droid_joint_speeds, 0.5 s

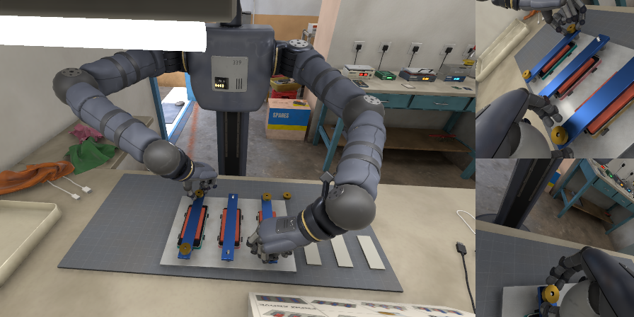R joints 87 28 -103 88 126 -77 -96, 440 -66 62, 0 0 -100, -84 54 0, 23, tips 15 26 124, 24 65 125, 6 65 125, -10 40 66, -21 39 59. L joints 78 27 -83 54 117 -75 -80, 616 134 64, 0 0 -100, 18 98 0, 39, tips 19 -19 124, 24 -72 126, 6 -74 125, -10 -40 65, -21 -39 58. Torso joints 655. Base. Camera 899 58 533, -80 -2 -60, -4 100 2

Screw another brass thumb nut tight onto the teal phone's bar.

[0.00, 0.18, -0.01, 0.20, -0.05, 0.36, 0.49, 0.97, 0.005, 0.043, -0.015, -0.003, -0.021, -0.007, -0.002, -0.021, -0.009, 0.000, 0.000, -0.004, -0.001, -0.001, -0.004, 0.13, 0.42, -0.35, 0.93, -0.87, 1.01, 2.20, 0.60, -0.002, -0.018, 0.000, 0.000, 0.000, 0.000, 0.000, 0.002, 0.000, 0.000, 0.000, 0.000, -0.001, 0.001, 0.002, 0.002, 0.000, 0.000, 0.000]
